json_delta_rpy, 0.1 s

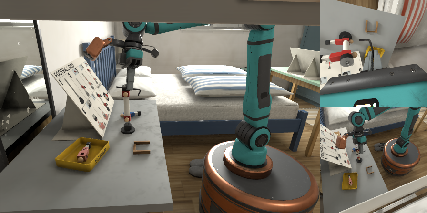R 640 343 212, 0 42 -91, -51 78 36, 4. Camera 451 1026 414, 11 -92 -37, -99 -12 2

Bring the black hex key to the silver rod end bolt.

{"arm": {"position": {"x": 5.5, "y": -3.9, "z": 10.1}, "rotation": {"roll": 4.6, "pitch": 3.3, "yaw": -3.3}, "grip": 0.00}}
